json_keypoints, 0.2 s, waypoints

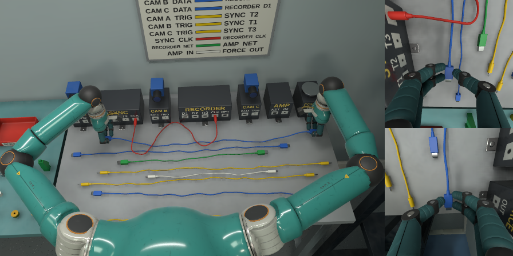R 522 -526 847, 0 -1 -100, 100 0 0, 12, tips 0 -16 145, 12 14 146, -12 13 146. L 538 251 849, 0 0 -100, -100 4 0, 12, tips 0 15 145, 12 -14 146, -12 -14 146. Base. Camera -201 -72 1913, 58 0 -81, -4 -100 -3
{"right": {"points": [522.0, -525.2, 967.0, 505.8, -525.8, 847.1, 538.0, -525.9, 847.0], "thumb": [0.0, -15.8, 144.9], "index": [11.5, 13.8, 146.0], "middle": [-11.5, 13.3, 146.3]}, "left": {"points": [538.1, 250.9, 968.8, 522.1, 251.3, 848.7, 554.5, 249.9, 848.8], "thumb": [0.0, 15.2, 144.9], "index": [11.5, -14.2, 146.3], "middle": [-11.5, -14.3, 146.2]}, "base": [0.0, 0.0, 0.000]}

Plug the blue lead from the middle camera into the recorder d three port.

{"right": {"points": [521.0, -498.6, 977.5, 511.0, -500.2, 857.5, 530.9, -498.3, 857.5], "thumb": [0.0, -6.2, 141.0], "index": [11.5, 6.6, 143.3], "middle": [-11.5, 5.2, 143.3]}, "left": {"points": [535.7, 237.8, 980.6, 526.3, 240.1, 860.6, 546.1, 237.1, 860.6], "thumb": [0.0, 5.5, 141.7], "index": [11.5, -6.8, 144.0], "middle": [-11.5, -7.0, 143.9]}, "base": [0.2, 0.0, 0.000]}
